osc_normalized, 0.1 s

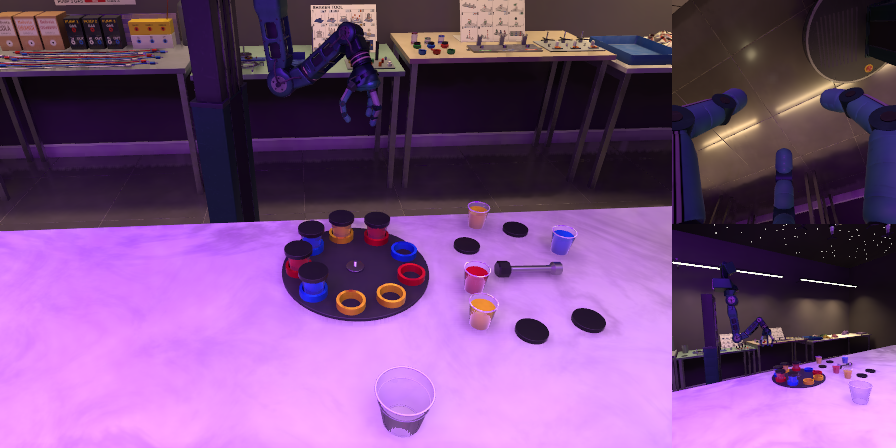R 372 -70 126, 1 0 -100, -72 69 -1, 75, tips 0 -46 153, 40 23 153, -40 23 153. Base. Camera 558 -1522 671, -15 83 -54, 98 18 0

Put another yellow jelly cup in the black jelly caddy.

[0.000, 0.000, 0.000, 0.000, 0.000, 0.000, -0.02, 0.000, 0.000, 0.000, 0.000, 0.000, 0.000, 0.000, 0.000, 0.000, 0.131, -0.001, -0.038]
